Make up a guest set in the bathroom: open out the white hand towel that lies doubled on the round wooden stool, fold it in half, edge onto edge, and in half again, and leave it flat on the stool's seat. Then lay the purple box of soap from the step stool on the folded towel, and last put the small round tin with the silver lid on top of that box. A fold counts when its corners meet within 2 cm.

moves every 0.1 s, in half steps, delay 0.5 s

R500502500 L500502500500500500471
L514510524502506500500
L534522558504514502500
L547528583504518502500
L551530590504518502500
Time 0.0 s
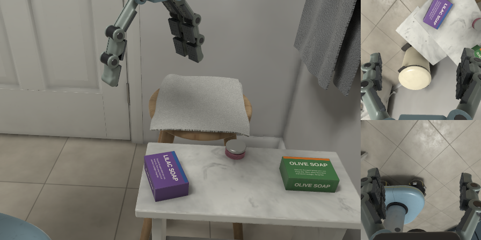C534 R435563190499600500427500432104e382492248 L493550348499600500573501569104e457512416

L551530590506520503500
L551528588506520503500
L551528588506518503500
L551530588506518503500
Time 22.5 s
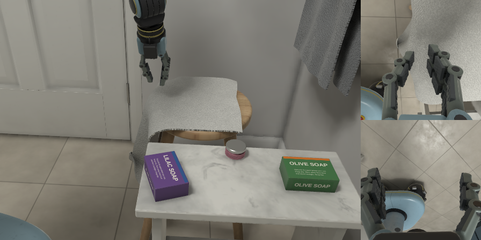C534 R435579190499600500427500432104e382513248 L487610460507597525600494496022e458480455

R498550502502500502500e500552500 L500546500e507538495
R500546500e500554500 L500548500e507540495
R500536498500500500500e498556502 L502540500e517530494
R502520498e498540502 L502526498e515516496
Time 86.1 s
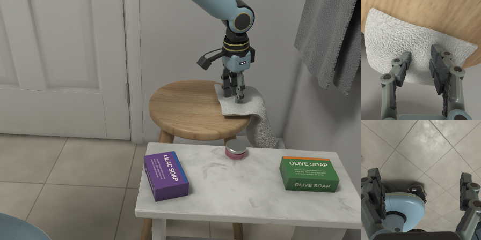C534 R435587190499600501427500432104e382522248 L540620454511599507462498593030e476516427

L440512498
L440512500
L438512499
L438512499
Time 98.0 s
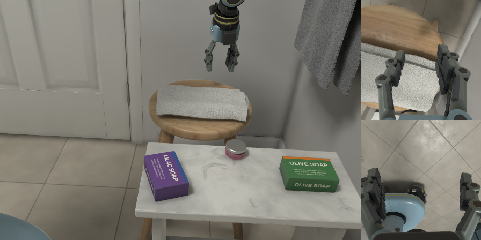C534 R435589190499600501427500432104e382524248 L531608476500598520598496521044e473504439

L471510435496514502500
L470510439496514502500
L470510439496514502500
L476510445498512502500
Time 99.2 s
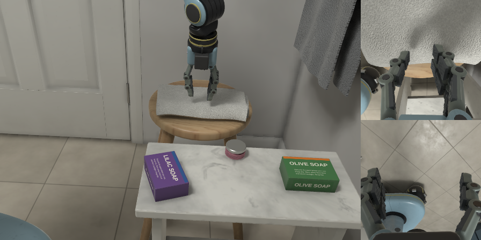C534 R435588190499600501427500432104e382524248 L517610442504599516600497493036e476485445

R500522498e500532498 L502526498500502500500e515514492
R502506498 Le511502493
hold
R500500500
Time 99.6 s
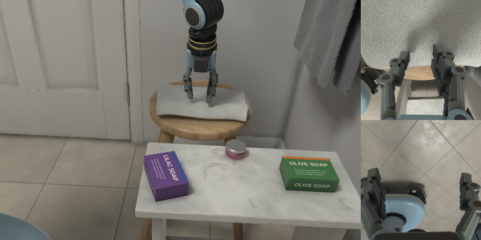C534 R435592190499600501427500432104e382527248 L516613442504599516600497493035e476487445

L502504500
hold
L500506500
L500508500
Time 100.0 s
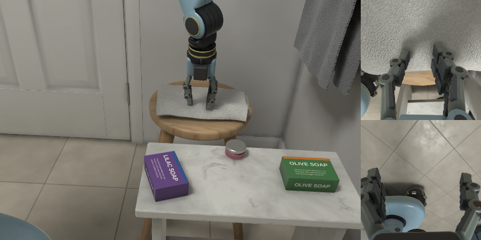C534 R435595190499600501427500432104e382534248 L517617442504599516600498493035e478491444

L502512500
L502514500
L500516500
L500516500
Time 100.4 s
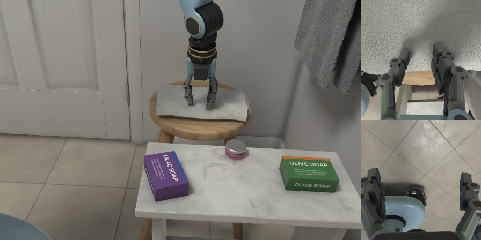C534 R435595190499600501427500432104e382533248 L517617442504599516600497493035e478491444

L500516500
L500502500
hold
hold
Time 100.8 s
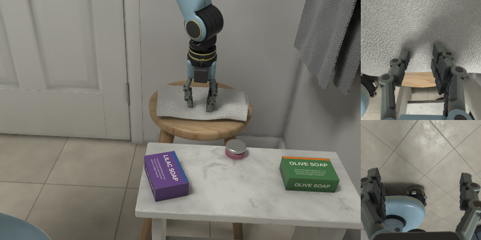C534 R435595190499600501427500432104e382533248 L517619442503599516600498493035e475495445

hold
hold
hold
hold
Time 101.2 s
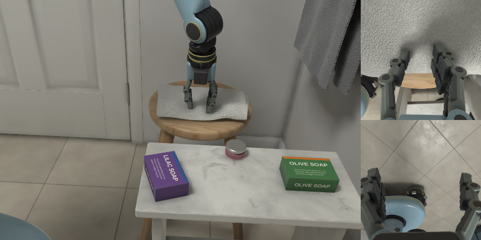C534 R435595190499600501427500432104e382533248 L517619442504599516600498492035e473497446

hold
L500506500
hold
L500506500
hold
L500506502
L502506518
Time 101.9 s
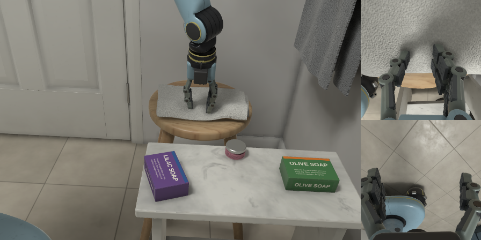C534 R435595190499600501427500432104e382533248 L517620442503599516600498493035e473497445

L502506536
L501504546
L503502549
L503502549
L503504549
L503502551
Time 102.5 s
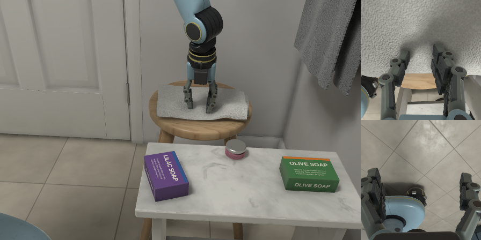C534 R435596190499600501427500432104e382533248 L517620443504599516600498492035e473497446

L503502551
L503502549
L505502547
L505502549
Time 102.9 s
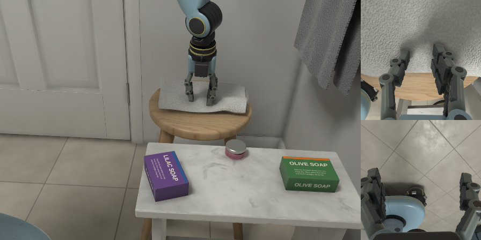C534 R435596190499600501427500432104e382533248 L517619453504599515600498493035e473497446

L503502549
L503502547
L503502549
L505502547
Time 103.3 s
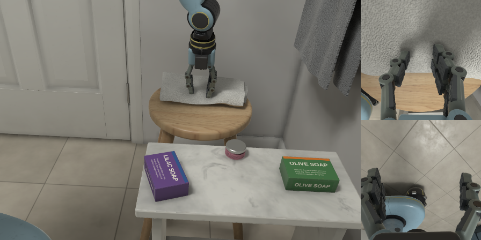C534 R435595190499600501427500432104e382533248 L518619463503599515600498493035e471498447

L505502547
L505502547
L503502547
L501502530
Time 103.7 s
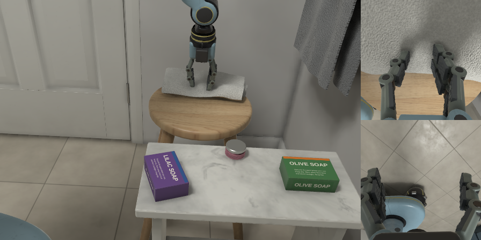C534 R435595190499600501427500432104e382533248 L518619473503599515600498493035e468502447

hold
L502504502
L502506502
hold
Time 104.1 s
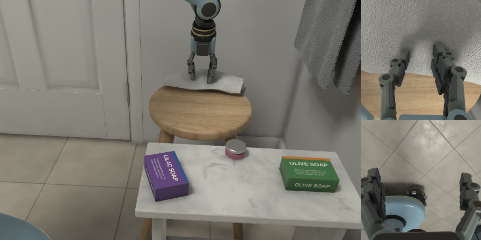C534 R435595190499600501427500432104e382533248 L519619483503599515600498493035e467508445

L500506500
L500506482
L498506462
L495508451
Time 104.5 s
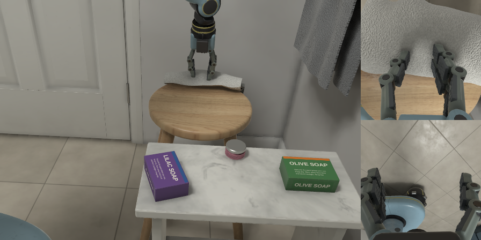C534 R435595190499600501427500432104e382533248 L519619486504599515600498493035e467511443

L493510449
L495508449
L496508447
L497508449
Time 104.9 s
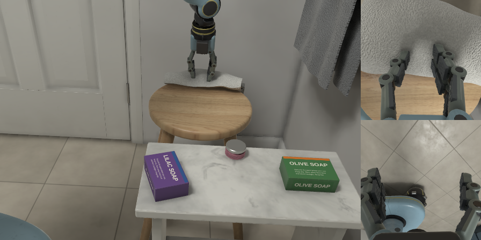C534 R435595190499600501427500432104e382533248 L519619485504599516600498493036e467511443

L495510449
L495510449
L495508449
L495510449
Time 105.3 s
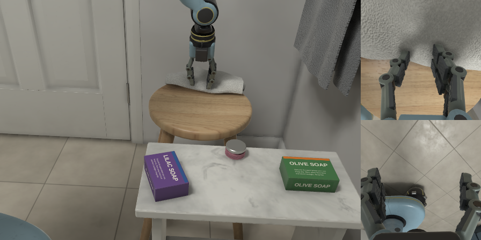C534 R435595190499600501427500432104e382533248 L518620475504599516600497493035e467505446

L495512449
L496510447
L495512449
L497512468
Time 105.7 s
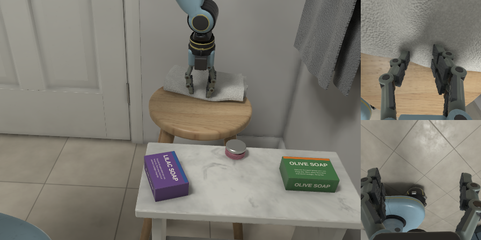C534 R435595190499600501427500432104e382533248 L518621464504599516600497493035e468502447

L498510486
hold
hold
L500510498
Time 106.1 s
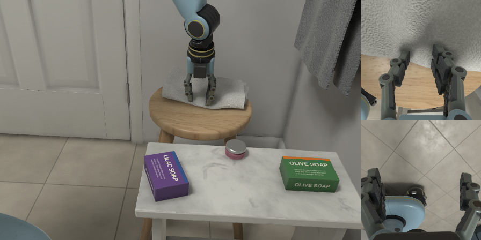C534 R435595190499600501427500432104e382533248 L517622454504599517600497493035e470501447

L500508498
L498506496
L491508487498496502500
L482508478498492502500
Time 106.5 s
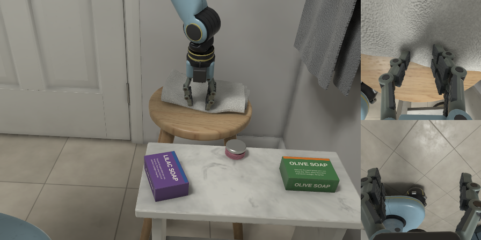C534 R435596190499600501427500432104e382533248 L517622449504598517600497493035e470501446

L475508473498492500500
L473508473498490500500
L473510471498490502500
L475510473498490504500
L484508482
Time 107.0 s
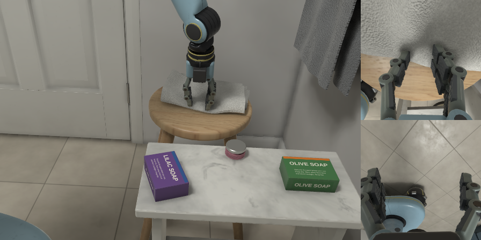C534 R435596190499600501427500432104e382533248 L516622448504599517600497494035e470500446

hold
hold
hold
hold
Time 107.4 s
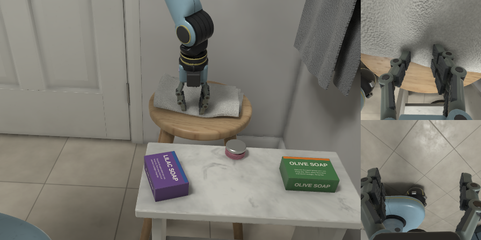C534 R435595190499600501427500432104e382533248 L511622442504599516600496500035e471498447

R500500500
R500490500e500488500 L498500500e496496502
R500474498e500470500 L498484498e492482503
R502462498e500452500 L498472500e489472505
R500466500e500450500 L500468502500500500500e491468505
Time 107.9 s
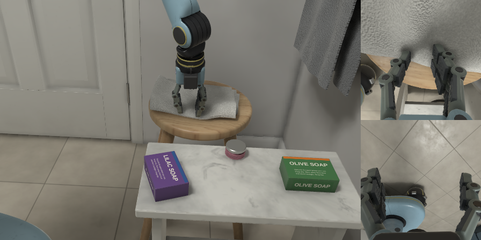C534 R435596190499600501427500432104e382533248 L510622440502599516600497503035e471498447

R500480502e500464500 L500476502e494474503
R498496502 L500490502e498486502
Le502494500
L500504502
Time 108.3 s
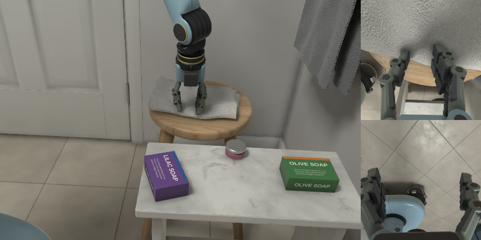C534 R435591190499600501427500432104e382531248 L509619440502599516600497503035e470496447

hold
hold
L523490529500500500540
L546478555500500502540
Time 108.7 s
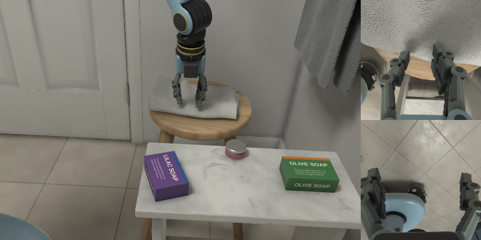C534 R435588190499600501427500432104e382523248 L509615440502599516600497503035e468492448

L561478567502500502540
L563482565504500500540
L565488565504500498540
L569492566506500497530
L569496568506500497500
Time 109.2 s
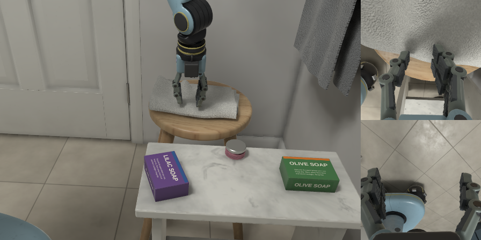C534 R435588190499600501427500432104e382523248 L511614442502599516600498503036e469491448

L564496563506500497500
L538500538
hold
hold
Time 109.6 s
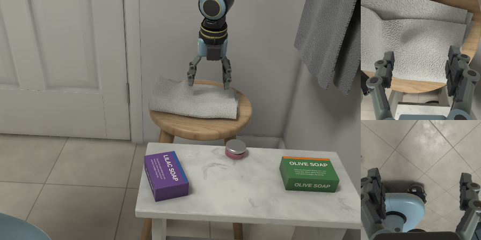C534 R435587190499600501427500432104e382523248 L524609457501599517600498503084e472493445

hold
L506496505504512502460
L509488507505524507460
L511486507507528509460
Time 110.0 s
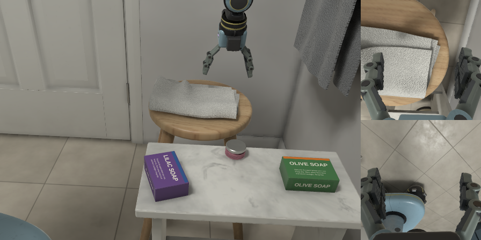C534 R435587190499600501427500432104e382523248 L536608468502598519600498503100e474505438

L512486505507530511464
L512486505505528511500
L511488507505526509500
L508494505504516504500
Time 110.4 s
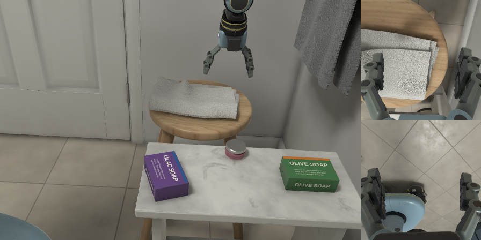C534 R435587190499600501427500432104e382523248 L536608469502598521600498500097e474505438

L504498502502506502500
hold
hold
hold
